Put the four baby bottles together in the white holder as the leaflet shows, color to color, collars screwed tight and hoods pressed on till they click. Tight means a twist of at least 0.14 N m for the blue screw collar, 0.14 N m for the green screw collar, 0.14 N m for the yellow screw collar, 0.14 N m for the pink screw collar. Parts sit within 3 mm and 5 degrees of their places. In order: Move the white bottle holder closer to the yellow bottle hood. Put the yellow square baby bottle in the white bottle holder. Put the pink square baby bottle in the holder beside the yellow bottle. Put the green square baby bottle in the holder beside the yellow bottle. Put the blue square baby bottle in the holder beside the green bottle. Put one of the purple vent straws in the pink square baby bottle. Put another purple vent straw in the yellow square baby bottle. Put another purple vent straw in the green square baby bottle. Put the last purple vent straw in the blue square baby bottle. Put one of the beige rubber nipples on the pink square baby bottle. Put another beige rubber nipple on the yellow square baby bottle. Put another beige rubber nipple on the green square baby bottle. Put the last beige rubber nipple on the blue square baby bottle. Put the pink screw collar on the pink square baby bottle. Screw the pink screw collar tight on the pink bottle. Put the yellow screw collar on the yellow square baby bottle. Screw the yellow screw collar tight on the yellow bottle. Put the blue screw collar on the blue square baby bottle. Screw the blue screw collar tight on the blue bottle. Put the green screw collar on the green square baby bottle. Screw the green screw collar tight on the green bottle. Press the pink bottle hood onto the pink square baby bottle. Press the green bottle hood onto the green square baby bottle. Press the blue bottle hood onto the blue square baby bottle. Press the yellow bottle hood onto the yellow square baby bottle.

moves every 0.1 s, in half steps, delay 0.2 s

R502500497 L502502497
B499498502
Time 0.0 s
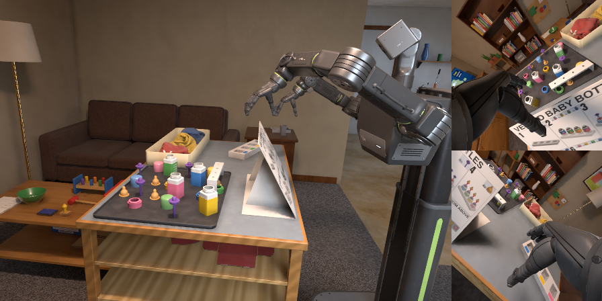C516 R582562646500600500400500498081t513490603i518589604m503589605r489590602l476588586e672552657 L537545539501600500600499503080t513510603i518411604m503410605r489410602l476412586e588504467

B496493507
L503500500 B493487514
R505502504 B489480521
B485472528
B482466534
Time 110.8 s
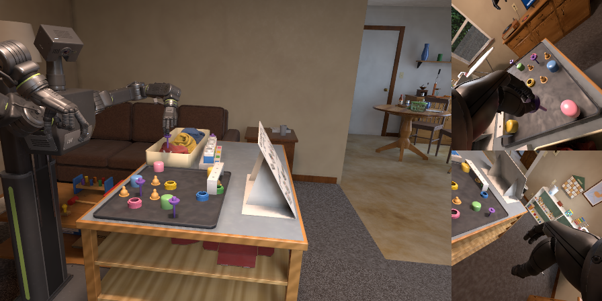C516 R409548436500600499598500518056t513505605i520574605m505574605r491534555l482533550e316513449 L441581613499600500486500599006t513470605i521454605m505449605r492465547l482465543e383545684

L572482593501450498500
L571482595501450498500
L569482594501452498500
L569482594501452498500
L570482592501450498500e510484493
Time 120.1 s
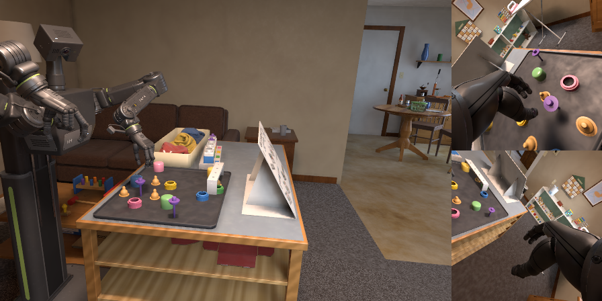C516 R409548436500600499598500518056t513505605i520574605m505574605r491534555l482533550e316513450 L427598537500600501412499547029t512481605i520440605m505440606r492466555l482467550e424529618

hold
hold
hold
hold
hold
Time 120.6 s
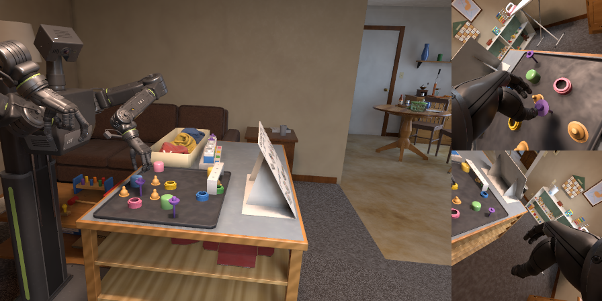C516 R409548436500600499598500518056t513505605i520574605m505574605r491534555l482533550e316513450 L426601534499600500412500548029t512481605i520440605m505440606r492466555l482467550e424531614

hold
L499502504
hold
L499502504
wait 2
L498514503
L499528504
L498540503
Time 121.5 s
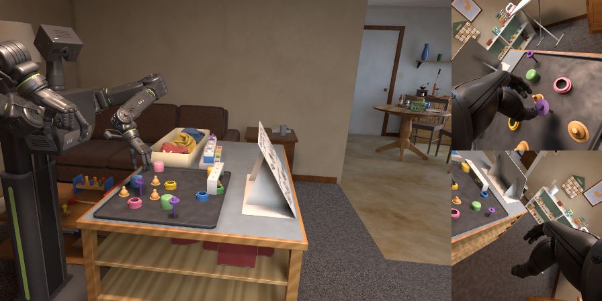C516 R409548436500600499598500518056t513505605i520574605m505574605r491534555l482533550e316513450 L426602534499600500412500548029t512481605i520440605m505440606r492466555l482467550e424531615

L498544503
L499536502
L499528502t500496500i500503500m500504500
L499516502t500494500i500505500m500506500
L498510503t500494500i500505500m500506500
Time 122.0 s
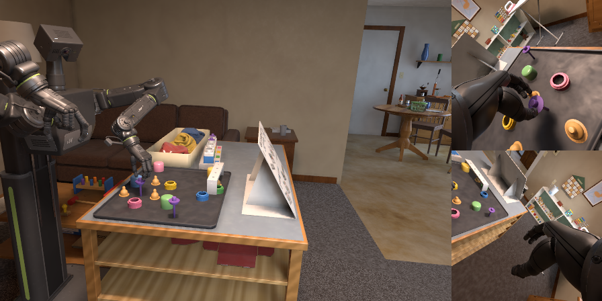C516 R409548436500600499598500518056t513505605i520574605m505574605r491534555l482533550e316513450 L426609534499600500412499548028t512481605i520440605m505440606r492466555l482467550e426536613

Lt500495500i500505500m500506500
Lt500495500i500505500m500506500
Lt500495500i500505500m500506500
Lt500495500i499506500m500506500
Lt500499500i499506500m500501500
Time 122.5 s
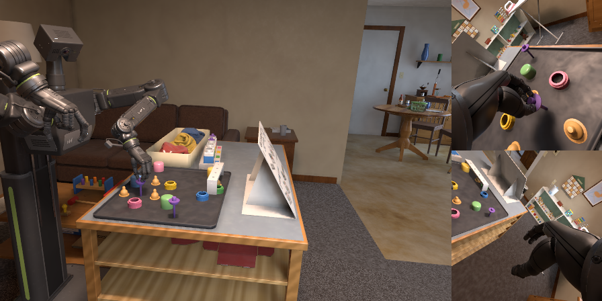C516 R409548436500600499598500518056t513505605i520574605m505574605r491534555l482533550e316513450 L426610535499600500412500548010t512473605i521448606m505450606r492466555l482467550e426537613

Lt501493498i499502499m500503498
L499502502t502486495i499504498m500505497r500500498l500500498
hold
L499492502t501488496i499505498r500500497
L499472504m499506497l500500498e494472508
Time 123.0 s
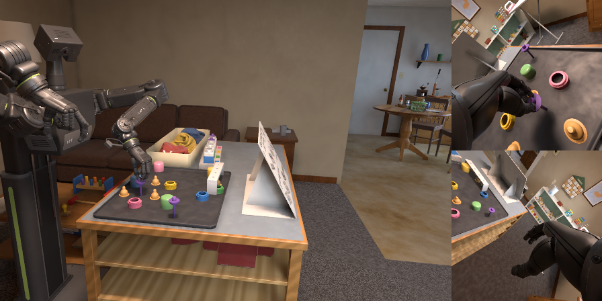C516 R409548436500600499598500518056t513505605i520574605m505574605r491534555l482533550e316513450 L426610534499600500412500548008t513471605i520449606m506452606r492466554l482467548e426537613

L507450520i499506497r500500498e488456526
L518432542r500500498l501499498
L533430568
L546438594t501488496i499506498r500500498l500500498
L557450612t501487495i498507498m500507497r500500498l500500498
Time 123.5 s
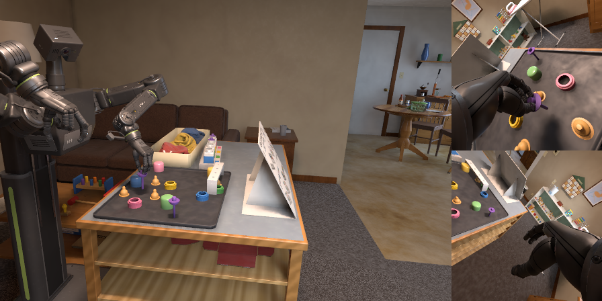C516 R409548436500600500598500518056t513505605i520574605m505574605r491534555l482533550e316513450 L429601540500600500412500548007t513471605i520449605m505452605r492466551l483466545e424530621

L560462622t501485495i498508498r500500498e456484633
L565472626r500499498l500499499
L565478626
L566480627
L565482628e435514604
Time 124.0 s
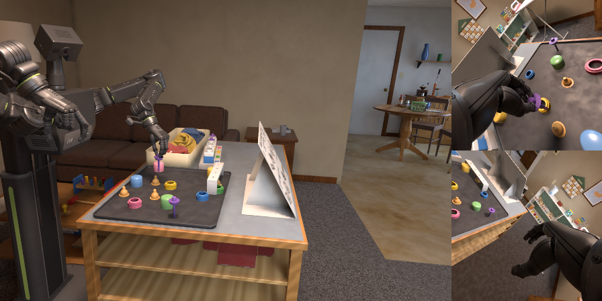C516 R409548436500600500598500518056t513505605i520574605m505574605r491534555l482533550e316513449 L440592561499600499412500548007t513470604i520449605m505452605r492466548l482466543e417528644

L564482627r499499499e434514593
L564482627
L564480627
L564480627
L566480627
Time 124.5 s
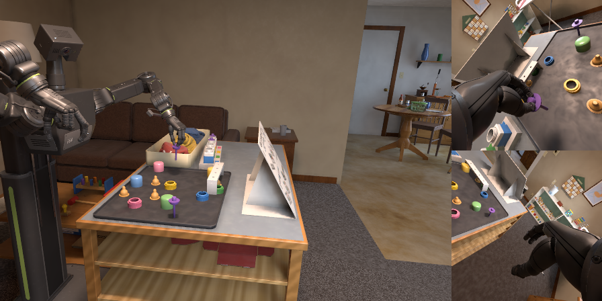C516 R409548436500600500598500518056t513505605i520574605m505574605r491534555l482533550e316513449 L456588590499600499412500548007t513470604i520449605m505452605r491465547l482465543e402533669

L566480627
L566478627e465512529
L566478627503498500500t500486495r500499500
L566478627
L565480626
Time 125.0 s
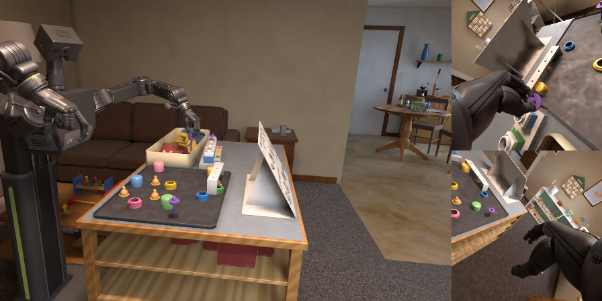C516 R409548436500600499598500518056t513505605i520574605m505574605r491534555l482533550e316513449 L468584614499600499412500548007t513470604i520449605m505452605r491465547l482465543e394537676

L564482623
L563482622
L556492611
L546504594e520502487
L533518568501500498500
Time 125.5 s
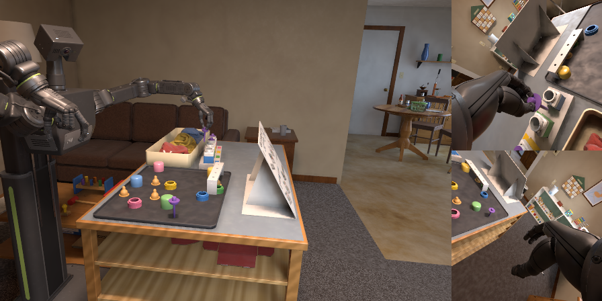C516 R409548436500600499598500518056t513505605i520574605m505574605r491534555l482533550e316513449 L483579642499600500412499547007t512470604i520449605m505452605r491464547l482465543e393540677

L518524539
L507524518
L501518506
hold
hold
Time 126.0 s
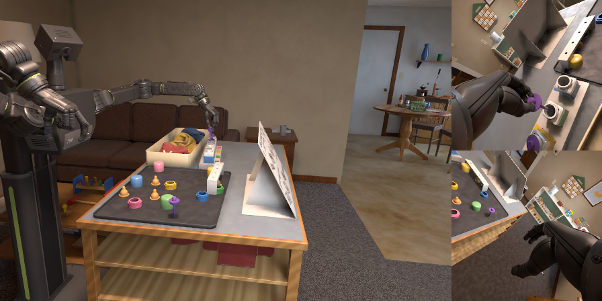C516 R409548436500600499598500518056t513505605i520574605m505574605r491534555l482533550e316513449 L488583651499600500412499547007t512470604i520449605m505452605r491464547l482465543e395541676

hold
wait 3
L497500498
hold
hold
hold
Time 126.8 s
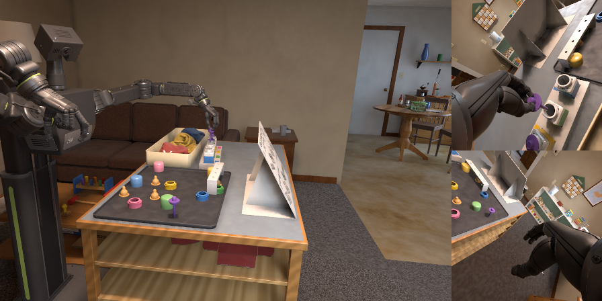C516 R409548436500600499598500518056t513505605i520574605m505574605r491534555l482533550e316513449 L488583651499600500412499547007t512470604i520449605m505452605r491464547l482465543e395541676

L494516501497500498500
L493530502496500495500
L493548502496500495500
L493556502496500495500
L495560504
L496560502
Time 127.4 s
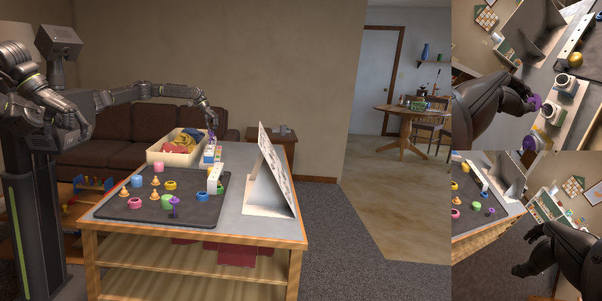C516 R409548436500600499598500518056t513505605i520574605m505574605r491534555l482533550e316513449 L487587650501600499412502547007t512470604i520449605m505452605r491464547l482465543e394543678

L497552500
L496542499
L496530499
L497522500
L497516500
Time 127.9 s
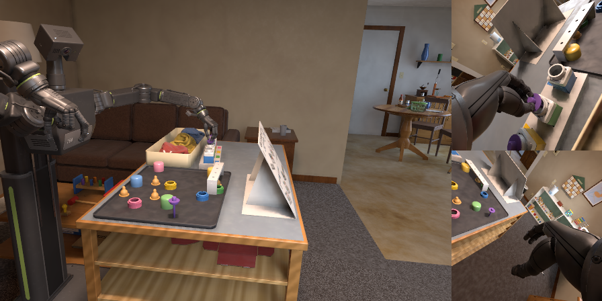C516 R409548436500600499598500518056t513505605i520574605m505574605r491534555l482533550e316513449 L487598651503600498412503547007t512470604i520449605m505452605r491464547l482465543e394547678

hold
hold
hold
hold
Lt501493498i499504499m500504499
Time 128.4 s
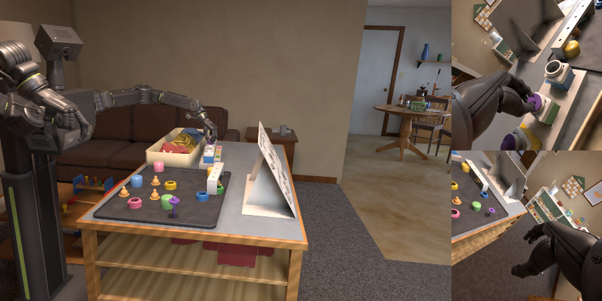C516 R409548436500600499598500518056t513505605i520574605m505574605r491534555l482533550e316513449 L487601651503600498412504547007t511470604i520449605m505452605r491464547l482465543e394548679

Lt500501500i500501500m500501500
Li500499500m500499500
Lt500501500i500498500m500498500
Lt500501500i500497500m500497500
Lt500502500i500497500m500497500
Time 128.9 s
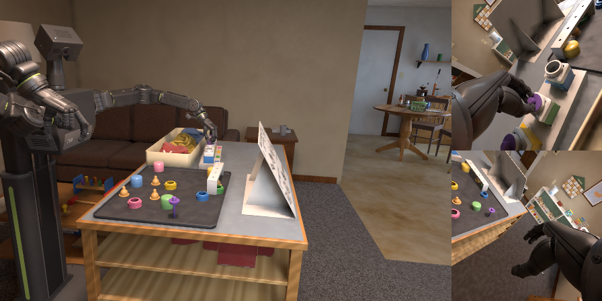C516 R409548436500600499598500518056t513505605i520574605m505574605r491534555l482533550e316513449 L487601651503600498412504547009t511472605i520449606m505451606r491464547l482465543e394548679

Lt500508500i500493500m500491500r500500501l500500501
Lt501509500m500491500r500503503l500502504
Lr500502505
Lt501503500r500501503l500501502
Lr500500502l500500501
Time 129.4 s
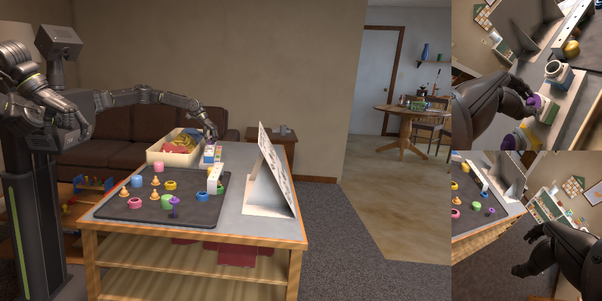C516 R409548436500600499598500518056t513505605i520574605m505574605r491534555l482533550e316513449 L487601651503600498412503547026t512480605i520441606m505441606r492466550l482467546e394548679

Lr500500502l501500501
hold
Lr500500502l500500501
L498492499r500500502l500500501e502486497
L498474496l500500501e496482499
L495458474l500500501
L491450443501504498500l500500501
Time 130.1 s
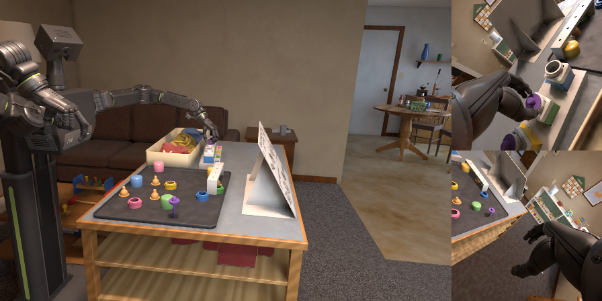C516 R409548436500600499598500518056t513505605i520574605m505574605r491534555l482533550e316513449 L487601651503600498412503547029t512482605i520440606m505439606r492466554l482467548e394548678

L487458409500506500500
L484472384500508500500
L480486369500510500500e527472475
L478498362500510500500e536470467
L477504359500510500500e542470459
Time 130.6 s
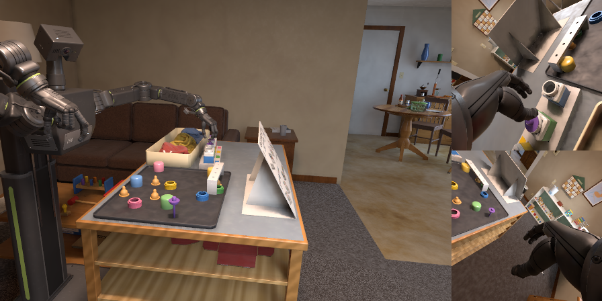C516 R409548436500600499598500518056t513505605i520574605m505574605r491534555l482533550e316513449 L485592635503600498413504550029t512482605i520440606m505439606r492466555l482467550e396543676

L477506359500510503500e548472451
L477506359499510502500e550474445
L477506359500510500500e552474439
L476508360500508500500e553476432
L476508360500508500500e553478425
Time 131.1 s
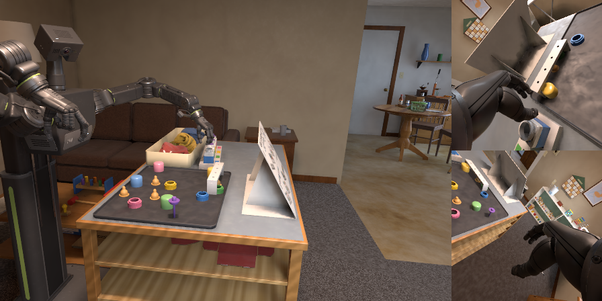C516 R409548436500600499598500518056t513505605i520574605m505574605r491534555l482533550e316513449 L482593609502600499417502555029t512482605i520440606m505439606r492466555l482467550e404538669

L475506359500510500500e552482419
L475504359500510500500e550480412
L476504360499510502500e546482407
L475504362499510502500e543486402
L476506360499510502500e539492397
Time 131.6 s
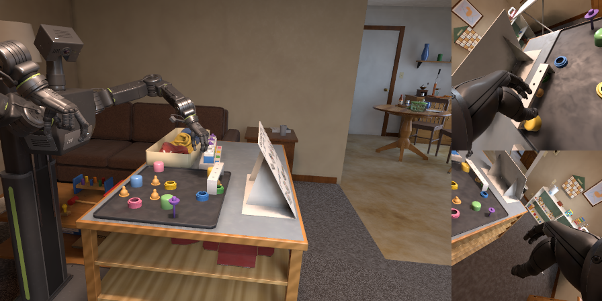C516 R409548436500600499598500518056t513505605i520574605m505574605r491534555l482533550e316513450 L477594579501600499421502561029t512482605i520440606m505439606r492466555l482467550e415533653

L476506360500508500500e534496390
L476506360498508499500e529500386
L478506362498508499500e522504386
L478506362498510499500e518510382
L478506362500510500500e510514379
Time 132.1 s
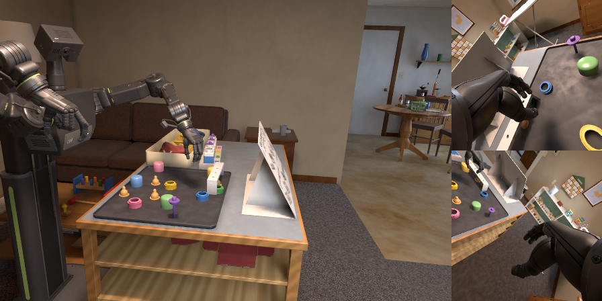C516 R409548436500600499598500518056t513505605i520574605m505574605r491534555l482533550e316513450 L473595550500600500425500566029t512482605i520440606m505439606r492466555l482467550e423532631

L477508363500510500500
L477508363500510500500
L477506363498508499500
L479506367498508499500e486560378
L482510380498508499500e480574389
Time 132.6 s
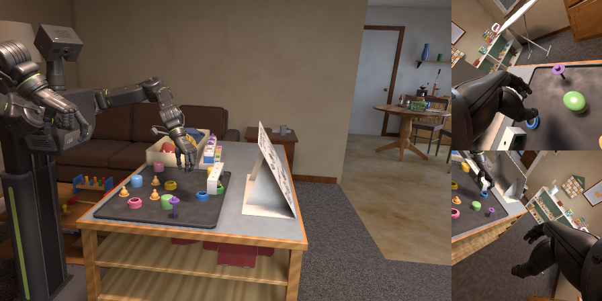C516 R409548436500600499598500518056t513505605i520574605m505574605r491534555l482533550e316513450 L468596518499600500430499571029t512482605i520440606m505439606r492466555l482467550e425537601

L486518401498506499500e476580403
L488526430498504499500e477566424
L492528461e484552455
L497524485
L500518497
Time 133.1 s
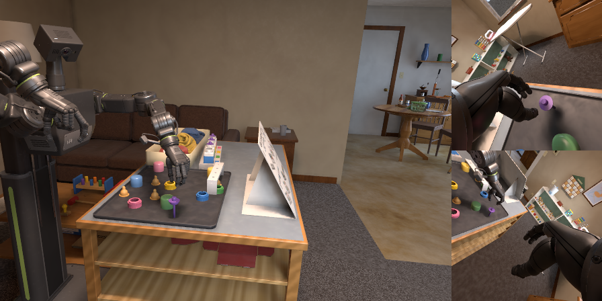C516 R409548436500600499598500518056t513505605i520574605m505574605r491534555l482533550e316513450 L465599495499600500433499575029t512482605i520440606m505439606r492466555l482467550e421551582

hold
hold
hold
hold
hold
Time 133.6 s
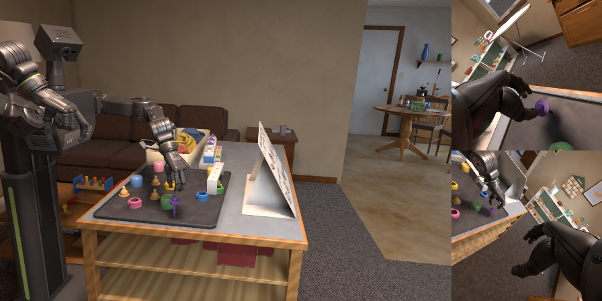C516 R409548436500600499598500518056t513505605i520574605m505574605r491534555l482533550e316512450 L465602494499600500433500575029t512482605i520440606m505439606r492466555l482467550e420553581

hold
hold
L498500506
hold
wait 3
L498514503
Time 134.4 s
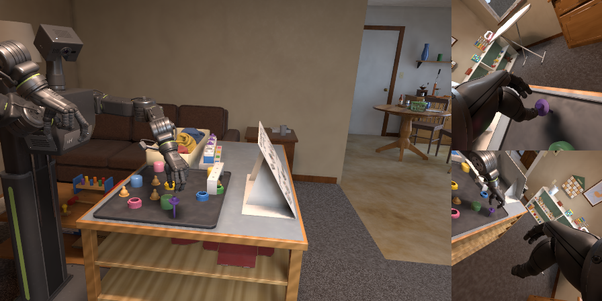C516 R409548436500600499598500518056t513505605i520574605m505574605r491534555l482533550e316512450 L465602494500600500433500575029t512482605i520440606m505439606r492466555l482467550e421553582

L498526503500502500500e498526496
L498538503e498540493
L498542503
L498536503
L496528502t500496500i500505500m500504500
L496516502t500494500i500507500m500506500
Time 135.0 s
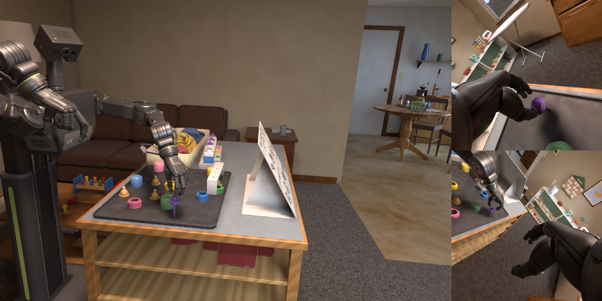C516 R409548436500600499598500518056t513505605i520574605m505574605r491534555l482533550e316513450 L465607494499600500434500575029t512482605i520440606m505439606r492466555l482467550e420558582

Li500507500m500506500
L498504503t500495499i500507499m500507499
Lt500496499i500507499m500507499
Lt500496500i500506500m500506500
Lt500499500i500503500m500505500
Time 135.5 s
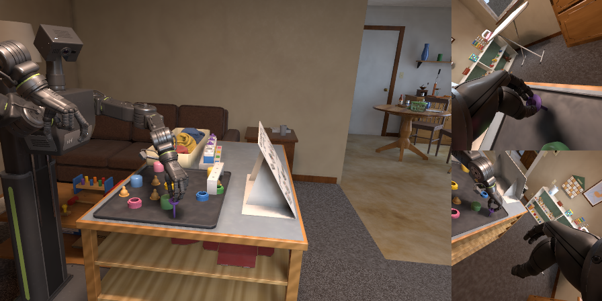C516 R409548436500600499598500518056t513505605i520574605m505574605r491534555l482533550e316513450 L465610494499600500434500575015t513476605i520448606m505447606r492466555l482467550e420561582

Lt500502500i499499500m500505500
Lt501496499i499503499m500502499
L499502502t501488497i499506498m500503498r500500498l501500499
Lt501487497i499506498l501500498
Lm500503498r500500497
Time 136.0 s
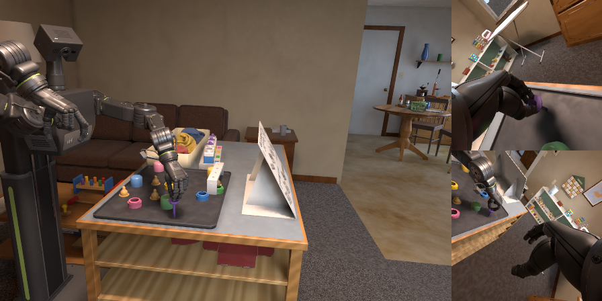C516 R409548436500600499598500518056t513505605i520574605m505574605r491534555l482533550e316513450 L465610494499600500434500575010t513476604i520452605m505453606r492466555l482467550e420561582

Li498507498m500505498l501500498
L499490504t501489497r500500498l501500498
L500474507r500500498
L502454527t501488496m500505497r500500498l500500498
L507438556r500500498l500500498
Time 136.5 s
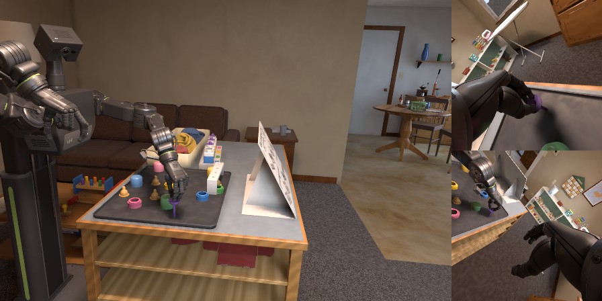C516 R409548436500600499598500518056t513505605i520574605m505574605r491534555l482533550e316513450 L465610494499600500434500575008t513473604i520453606m505453605r492466552l483467547e420561581

L513436591t501487496i499508497r500500498
L518448617t502486495m499506497r500499498l500499499
Re504500498 L521460633502500501500t502485495i498509496m499507497l500499499e529472626
L523468641e518474630
L522472645r500499499l500499499
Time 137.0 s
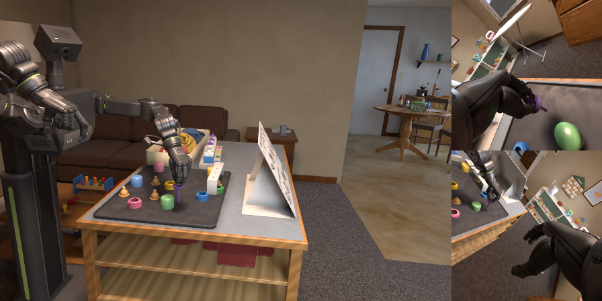C516 R409548436500600500598500518056t513505605i520574605m505574605r491534555l482533550e316513450 L467599506500600499434500575007t512473604i521453606m505453605r492466549l482467544e425555596

L520476644
L520476644
L522476645
L523476644r499499499e479488610
L523478644e472486605
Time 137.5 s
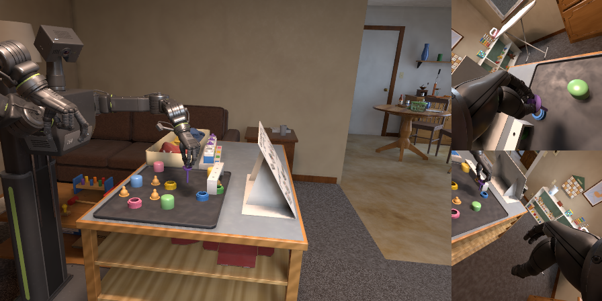C516 R409548436500600500598500518056t513505605i520574605m505574605r491534555l482533550e316513450 L472593535500600500434500575007t513473604i520453605m505453605r492465548l482465543e428552623

L523478644
L523478644
L522476645
L522476645
L522478645
